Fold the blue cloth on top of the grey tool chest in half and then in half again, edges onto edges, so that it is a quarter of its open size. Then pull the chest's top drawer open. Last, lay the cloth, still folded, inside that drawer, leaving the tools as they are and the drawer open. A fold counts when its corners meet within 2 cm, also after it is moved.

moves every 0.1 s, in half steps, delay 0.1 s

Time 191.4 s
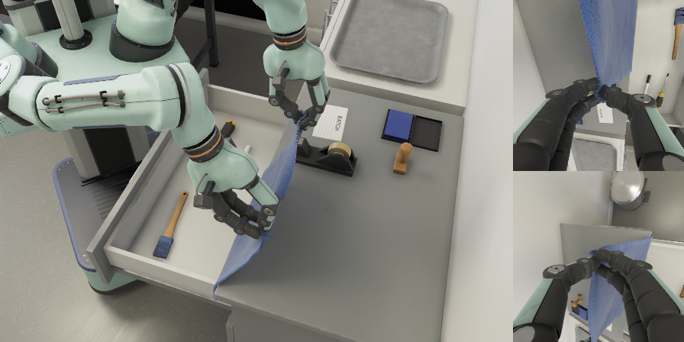C552 R501680366546588484417548529000t500492677i515506678m485506678e395649415 L524679429522597493408523532000t500511677i515494679m485494679e451579494

R573542472488500467500 L573538474489500468500
R573542472487502465500 L573540474488500467500
R572540473486502463500 L571540476488502467500
R568542475487500465500 L568542478488502469500
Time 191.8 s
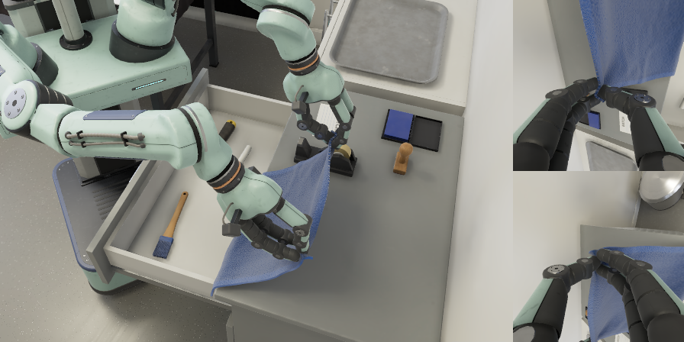C552 R517689360564574478430567525000t500492677i515506678m485506678e398662416 L540688423542590486415544530000t500511677i515494679m485494679e451585486

R543552484 L542552487493500480500
R509560496498500494500 L509560496496500495500
R469552508504502509500 L468554511503500510500
R440540519507500520500 L441540521507500520500
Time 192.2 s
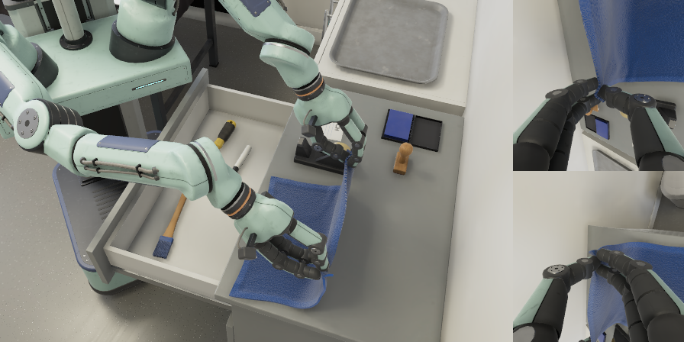C552 R524701358571566475437575522000t500492677i515506678m485506678e399674417 L547700421550585483420553528000t500510677i515494679m485494679e452591477

R432528522508500521500 L433530524507500520500
R438526520507500520500 L441526521506500518500
R456520514506500518500 L456522514506500518500
R471512508507500517500 L473512510506500515500
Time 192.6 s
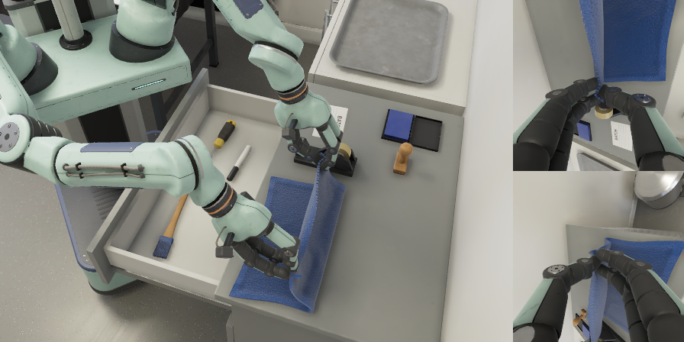C552 R511708362560577478428564526000t500492677i515506678m485506678e390678410 L533707426537592487413540530000t500511677i515494679m485494679e452590480

R485502503 L487504507
R494498502 L496500501501500504500
hold
hold
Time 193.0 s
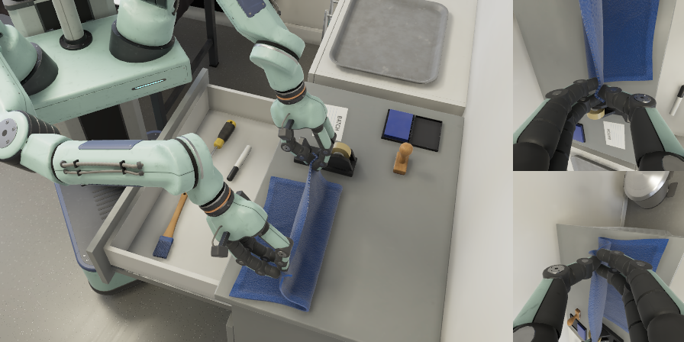C552 R508709363556581480424559527000t500492677i515506678m485506678e389675409 L531708427532594489411534531000t500511677i515494679m485494679e454589481

L501500502
hold
hold
R488506501501498504500 L485508503499500498500
R475514503500498507500 L470516507498498497500
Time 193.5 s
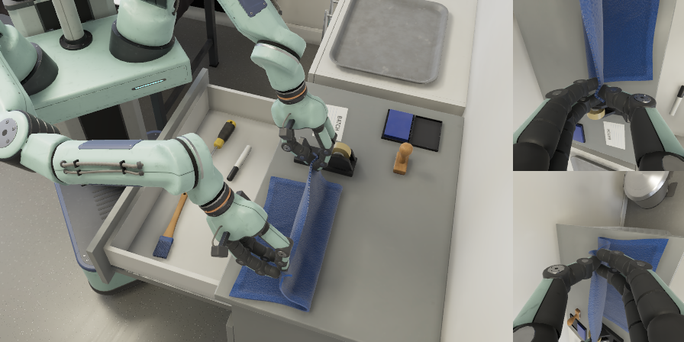C552 R508709363556581481424559527000t500492677i515506678m485506678e390675410 L531708427532594489411534531000t500511677i515494679m485494679e455589481

R462522503500498510500 L456524507498498494500
R458532503501496512500 L450532509498496494500
R460540502504496512500 L450540509496496495500
R465544503504498512500 L454544508496496495500
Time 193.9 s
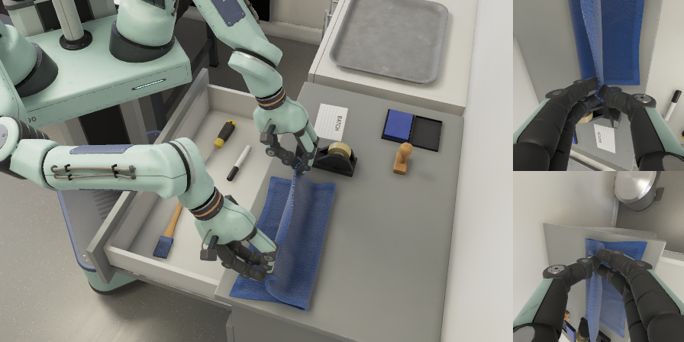C552 R500715364550585482419553526000t500492677i515506678m485506678e385677407 L521714428536593488412538528000t500511677i515494679m485494679e448589480

R471544501501498512500 L461546508496498495500
R478544504503498510500 L466548507498498497500
R483538500503498510500 L472544506499498498500
R487532499503498508500 L481536504
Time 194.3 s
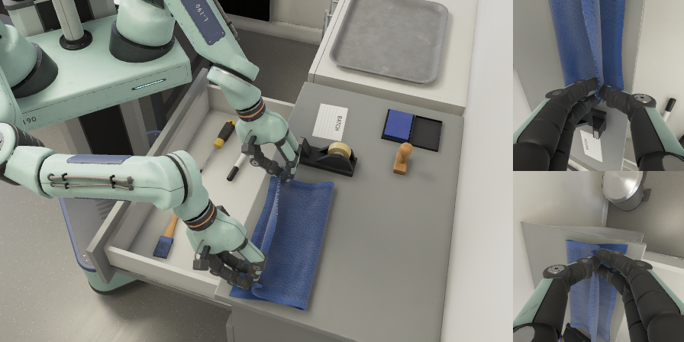C552 R494724365543589485415546526000t500492677i515506678m485506678e382679405 L513724430539591486413541526000t500511677i515494679m485494679e441592475

R493522500502500506500 L487526502499500498500
R493518500501500504500 L491518501
L496508501
L500502503
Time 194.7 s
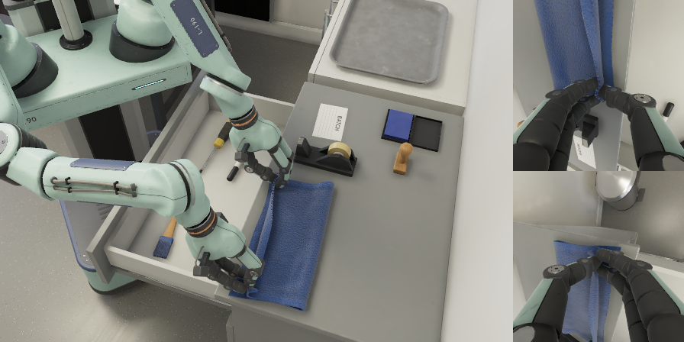C552 R492729365540591486413542525000t500492677i515506678m485506678e382680406 L511729430540591486413542525000t500511677i515494679m485494679e439595471

R500500500
hold
Rt500530481m500475486 Lt500468481i500527485m500526486
Rt500518488i500487492m500486491 Lt500480488i500516491m500514491
R500498500t500494497i500508498m500508498 Lt500503497i500493498m500492498
